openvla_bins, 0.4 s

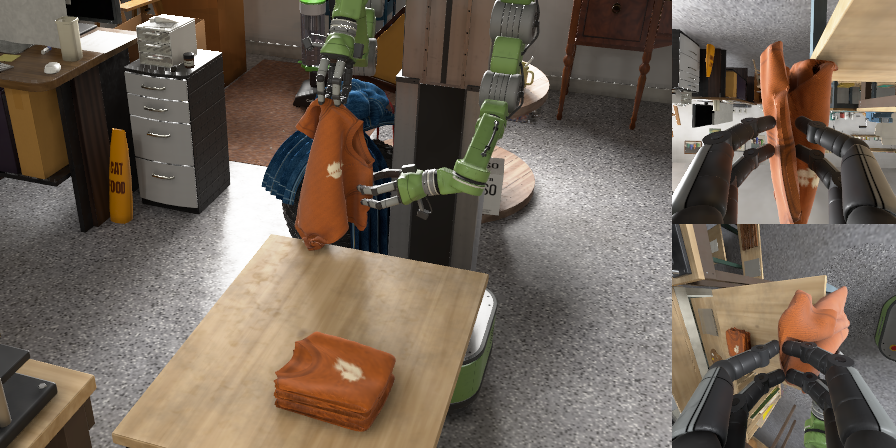R -11 -274 1802, -17 99 2, 28 3 96, 0, tips 19 -10 144, 18 5 142, -18 8 143, -18 -6 143. L 72 -78 1909, -90 10 42, -33 48 -82, 20, tips 18 19 145, 18 -17 145, -18 -18 145, -18 18 145. Base. Camera 1024, 1 -86 -50

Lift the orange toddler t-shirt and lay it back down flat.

128 128 128 128 128 128 0 128 128 128 128 128 128 128 128 128 128 128 128 128 128 128 128 128 128 25 128 125 129 128 131 129 128 132 129 128 124 128 128 128 128
